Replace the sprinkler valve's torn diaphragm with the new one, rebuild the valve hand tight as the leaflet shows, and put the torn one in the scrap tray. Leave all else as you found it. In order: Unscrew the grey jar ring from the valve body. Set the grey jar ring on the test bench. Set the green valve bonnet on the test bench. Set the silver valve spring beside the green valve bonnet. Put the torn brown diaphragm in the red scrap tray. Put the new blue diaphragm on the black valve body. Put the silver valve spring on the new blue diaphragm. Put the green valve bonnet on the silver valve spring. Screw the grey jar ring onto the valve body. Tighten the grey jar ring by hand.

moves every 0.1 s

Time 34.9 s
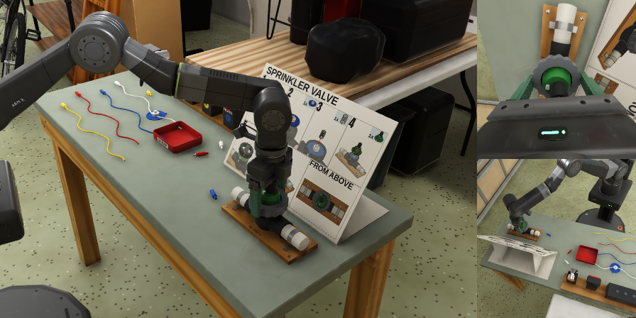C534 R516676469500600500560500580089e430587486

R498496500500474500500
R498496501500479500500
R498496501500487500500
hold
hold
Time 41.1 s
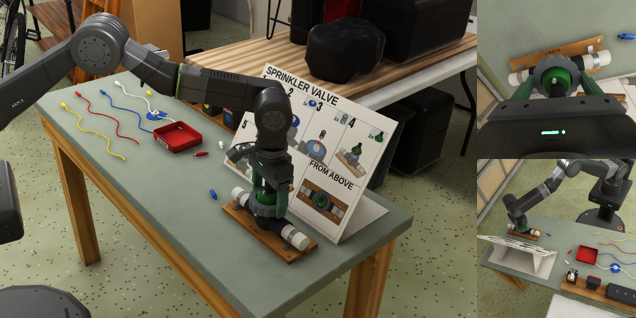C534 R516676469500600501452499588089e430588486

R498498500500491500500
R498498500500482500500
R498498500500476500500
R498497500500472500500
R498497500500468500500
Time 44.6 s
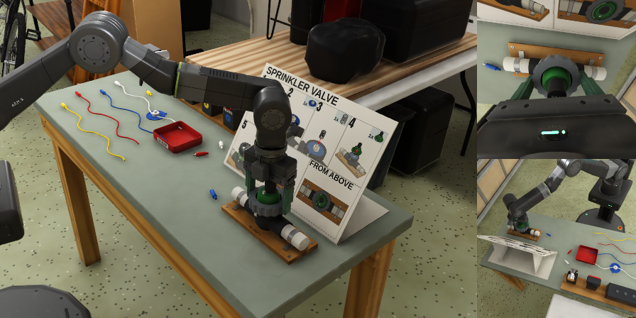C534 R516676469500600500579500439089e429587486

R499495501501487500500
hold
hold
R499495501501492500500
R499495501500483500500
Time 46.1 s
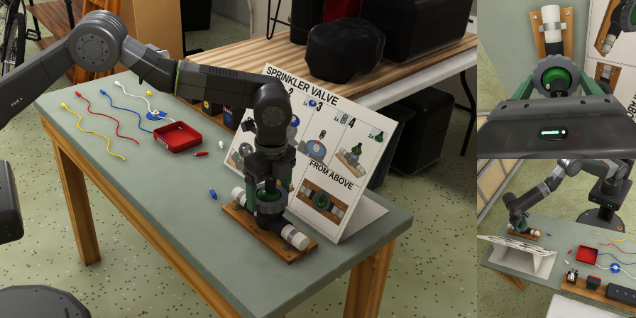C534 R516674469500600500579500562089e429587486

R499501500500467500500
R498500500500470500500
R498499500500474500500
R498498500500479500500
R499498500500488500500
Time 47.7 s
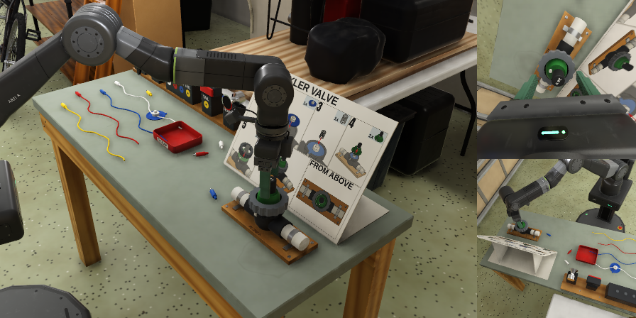C534 R516662469500600500528500596079e427583486

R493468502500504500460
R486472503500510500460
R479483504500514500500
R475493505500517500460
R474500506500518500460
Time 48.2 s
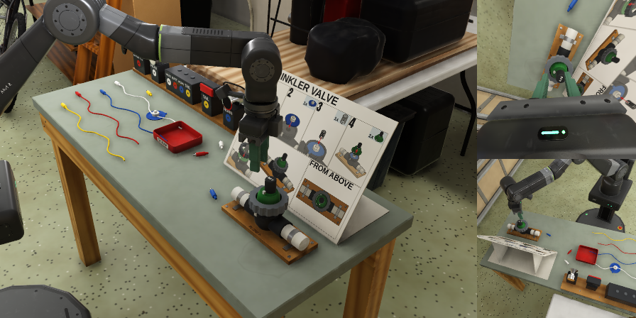C534 R509651470500600500546500589024e419571487

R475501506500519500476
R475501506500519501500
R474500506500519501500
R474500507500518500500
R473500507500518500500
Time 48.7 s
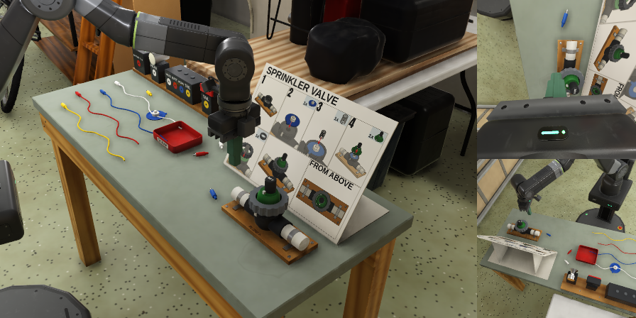C534 R496652474500600500573500568000e410560488

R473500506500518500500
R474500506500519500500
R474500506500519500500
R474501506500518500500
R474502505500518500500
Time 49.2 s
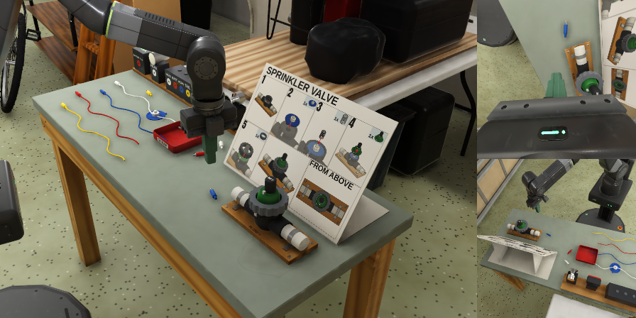C534 R482653477501600500592499539000e400552490

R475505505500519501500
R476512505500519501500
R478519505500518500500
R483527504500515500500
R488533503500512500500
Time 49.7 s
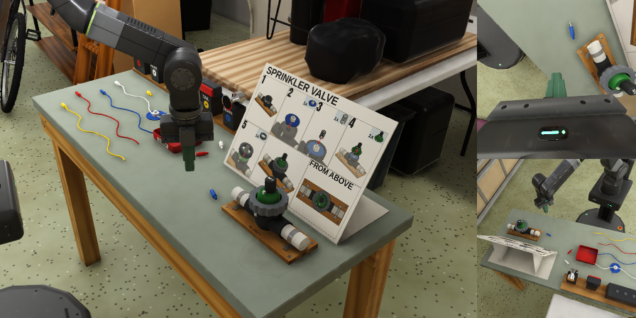C534 R471661479500600500600500507000e396549491

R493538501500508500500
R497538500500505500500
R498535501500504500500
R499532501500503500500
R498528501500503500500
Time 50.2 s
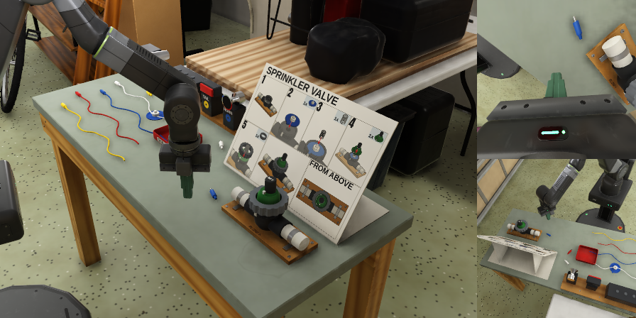C534 R470681480500600500600500496000e405556492

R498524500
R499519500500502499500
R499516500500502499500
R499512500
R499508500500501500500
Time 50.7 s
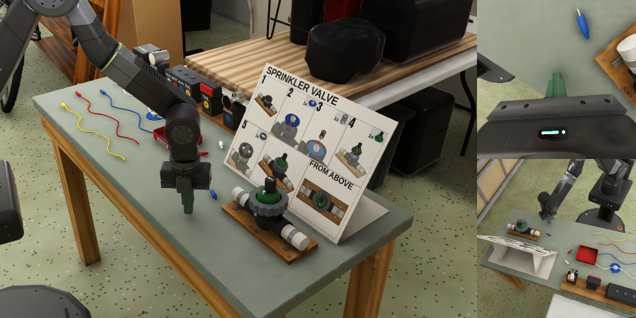C534 R469691480500600500600500493000e411561492

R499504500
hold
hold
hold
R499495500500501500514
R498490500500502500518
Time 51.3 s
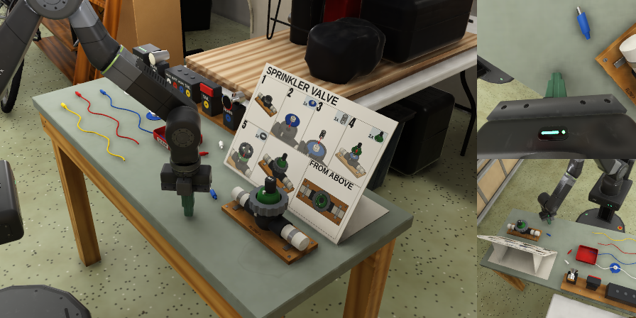C534 R469692480500600500600500492000e411562492

R499484500500504500500
R500479501500505500535
R500473501500506500500
R500469500500508500521
R504467499500511500500
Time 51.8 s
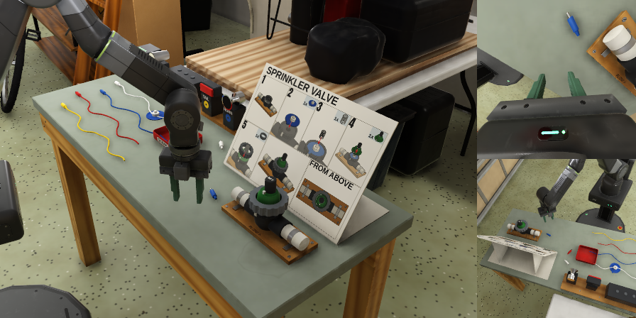C534 R470680480500600501598500482055e405556491

R509467498500515500513
R514470497500517500500
R518474495500518500509
R521480495500519500500
R522484495500519500509
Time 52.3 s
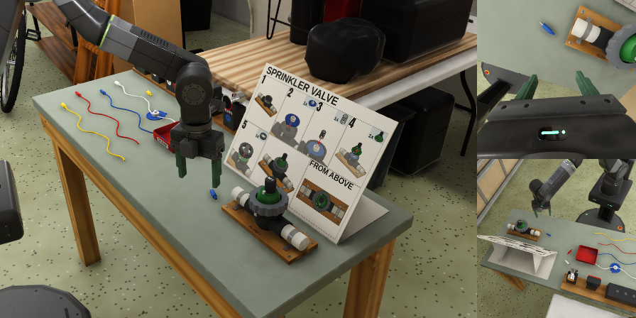C534 R478666478500600501588500452077e403554490

R522485495500519500500
R521486495500519500509
R521486495500519500500
R522485495499518500505
R521487496499518500500
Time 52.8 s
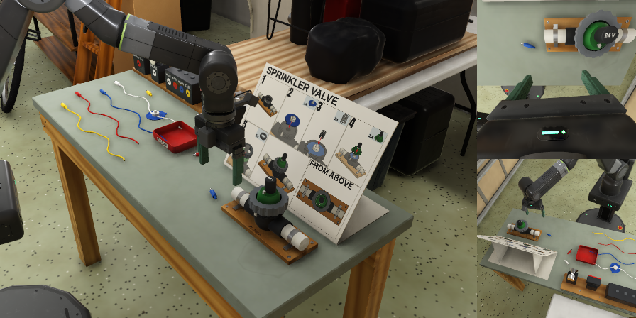C534 R490658475499600500566501425100e408559489

R520489496500519499503
R518492496500519499500
R518494496500519500500
R518496497500518500500
R517497497500518500500
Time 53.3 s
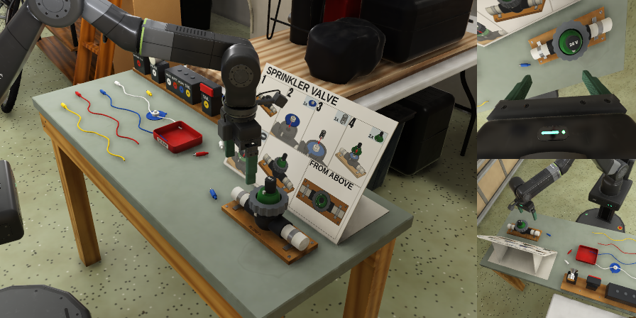C534 R501655472500600500536500407103e415565488

R515497497500519500500
R515498497500519499505
R516500497500518499500
R516501497500518500500
R516503497500519500500
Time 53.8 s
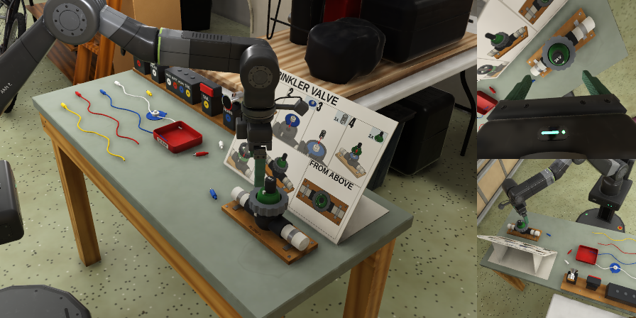C534 R510654470500600500502500400106e421574487

R515507496500518500500
R512517497500514500497
R508527498500510499500
R503531499500506499500
R499528499
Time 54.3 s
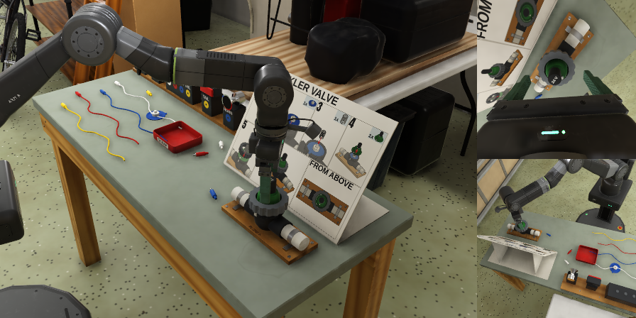C534 R516664469500600500479500402108e428583486

R499524500
R499520500
R499515500
R499510500
R499505501
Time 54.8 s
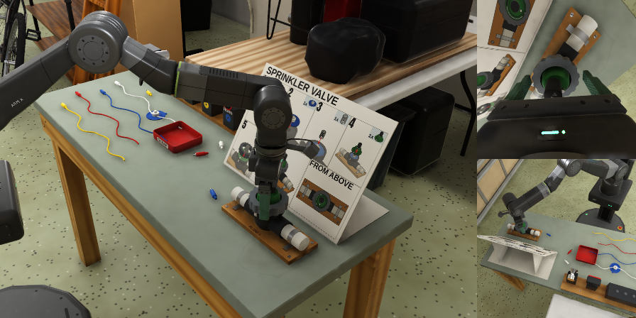C534 R516675469500600500479500402105e430587486

hold
hold
hold
R499499500500500500460
R499499500500500500460
R498499500500500500460
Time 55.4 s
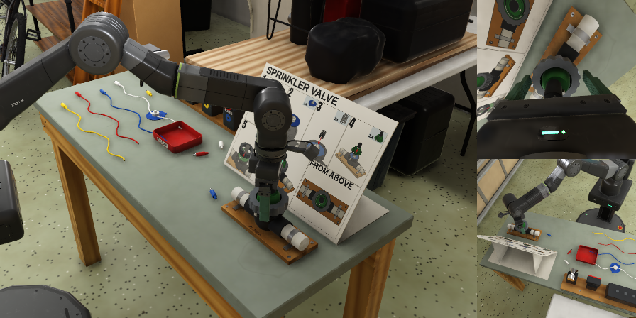C534 R516676469500600500479500402105e430588486

hold
hold
R499498499500500500460
R499498500500500500490
R499498500500500500490
R499498500500500500490
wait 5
R499498499500492500500
R499498500500483500500
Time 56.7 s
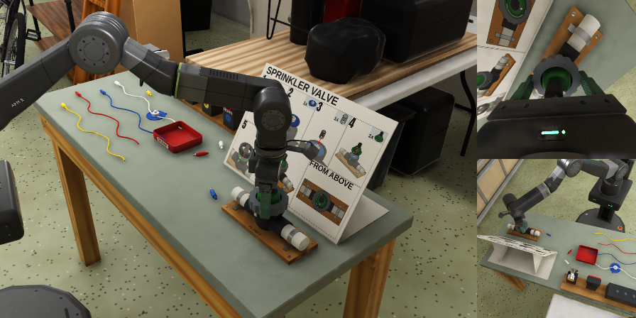C534 R516676469500600501483501402089e430587486

R499498500500477500500
R498498500500470499500
R497498500500466499500
R497498500500463500500
R497498500500461500490
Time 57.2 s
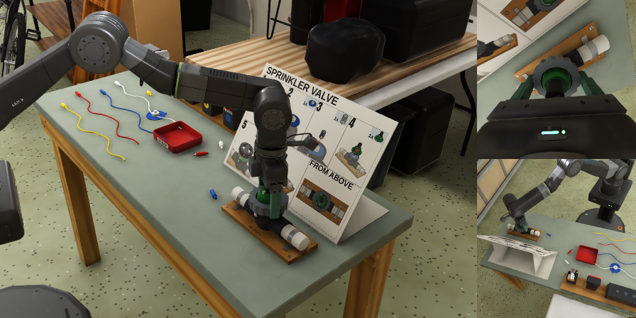C534 R516676469500600500525500403089e430587486

R498498500500458500490
R499498501500457500490
R500498501500456500490
R500498501500455500490
R500498502500454499490
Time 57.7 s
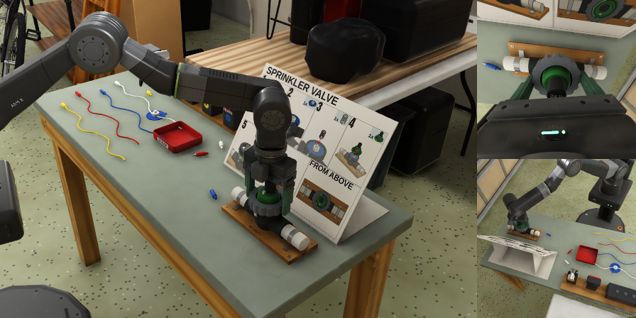C534 R516676468500600500581500442089e430587486

R500498502500455499490
R499498502501455500490
R499498502501455500460
R499498501500455499490
R499498503500456499490
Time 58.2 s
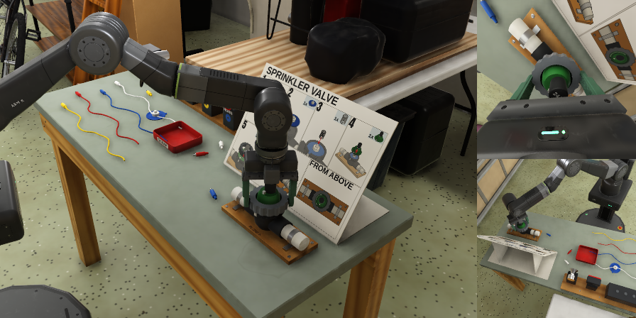C534 R516676468500600501600500510090e430587485

R498498503499458499490
R498498502499460499460
R499498500500463500490
R499498500500464500490
R499498500500466499460
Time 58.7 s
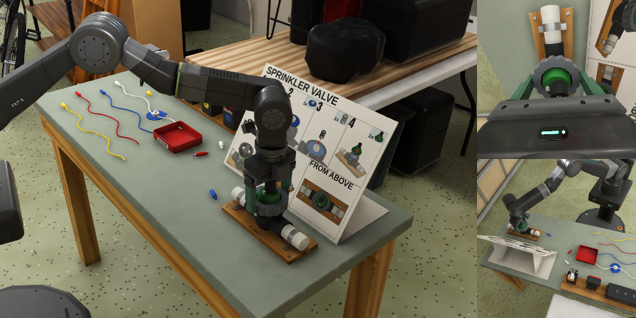C534 R516676469500600500576500565089e430587486

R499498500500469499490
R499498501500475500490
R500498500500482500460
R499498500500489499460
R499498501500494500490
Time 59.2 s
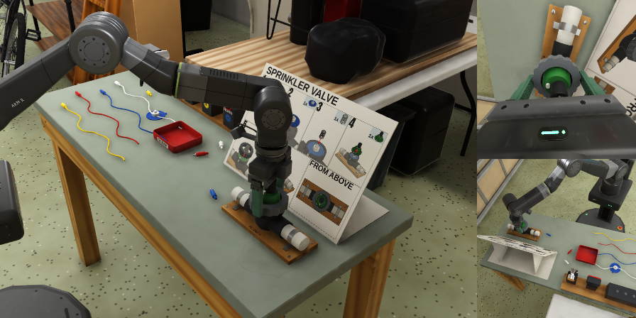C534 R516676469500600500553500585090e430587486

R498498501500495500490
R498498501500496500490
hold
hold
R499498501500496500500
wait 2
R498497501500493500500
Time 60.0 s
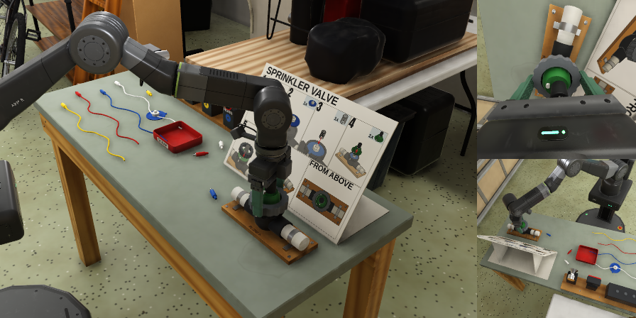C534 R516676469500600500552500585089e430587486

R498497501500490500500
R499496500500487500500
R500495500500487499500
R499495500500487499500
R499498500500492500500
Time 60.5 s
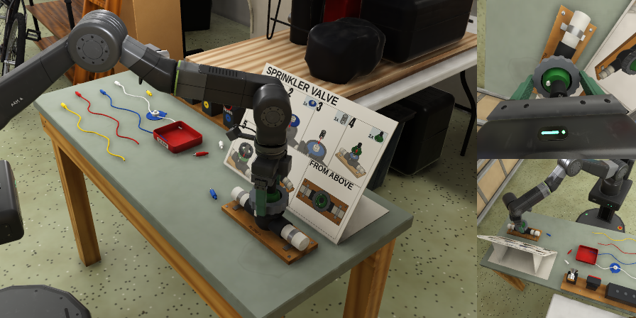C534 R516675469500600500535500594089e429586486

R499499500
R499499500500499500500
hold
hold
R498498500
R498497501500499500500
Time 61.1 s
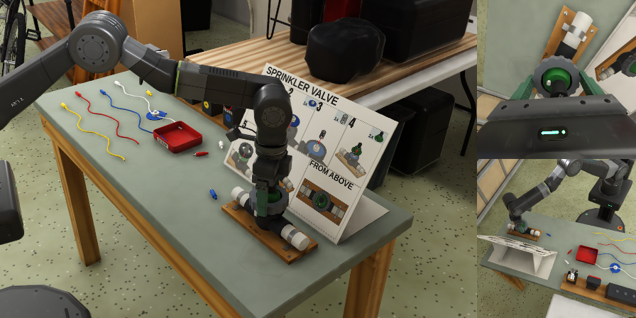C534 R516674469500600500533500594089e429587486

R498496501
R499496501500499500500
R499497500500499500500
R498497500
R498498500500499500500
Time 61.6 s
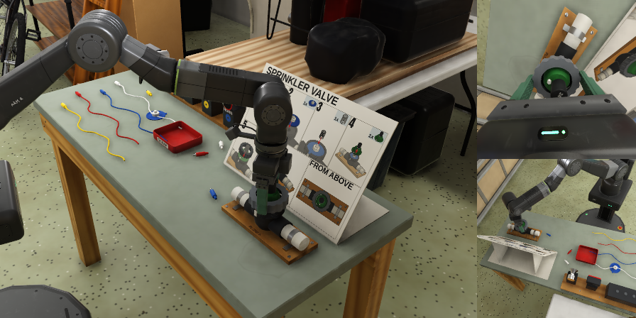C534 R516673469500600500531500595089e429586486

hold
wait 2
R499497500
R499495501500499499500
R499495501
R498495501500499500500
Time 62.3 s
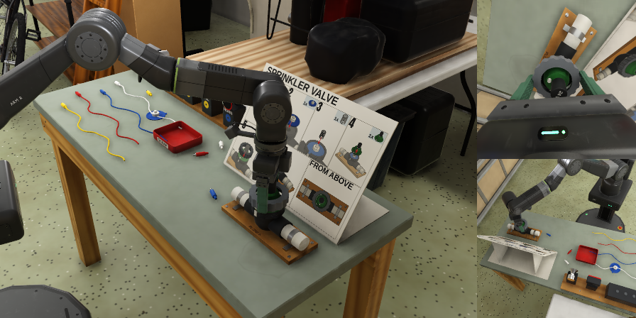C534 R516672469500600500530500595089e429585486

R498494501500499500500
R499494501500499500500
R499496500500499500500
hold
R498499500
